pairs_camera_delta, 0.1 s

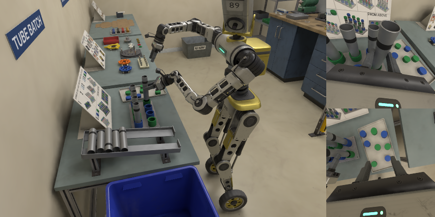R -79 -348 1604, -37 82 44, -20 -54 82, 56. L -103 -134 1464, -86 27 43, 23 -54 81, 34. Base. Camera 1665, -4 -83 -55

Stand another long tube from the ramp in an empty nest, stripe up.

R: position x=+0 y=+0 z=+0 | L: position x=+0 y=+3 z=+0 rotation rx=+0.7 ry=+0.0 rz=+0.0 grip=-10 | base forward=+0 left=+0 turn_left=+0.0
